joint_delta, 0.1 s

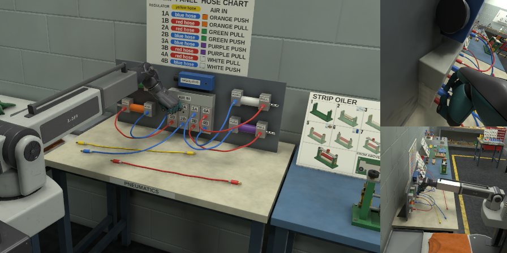R joints -5 94 198 -30 -73 91, 823 -14 115, 30 17 -94, 25 -96 -9, 0, tips 16 37 104, 19 59 102, 7 32 69, -8 29 64, -17 31 56. Torso joints 574. Base. Camera -531 -907 719, 80 47 -38, 52 -85 4

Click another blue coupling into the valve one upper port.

R500500497502500494500t506525481i506477480m500500499r499500499l501500501 B500500500
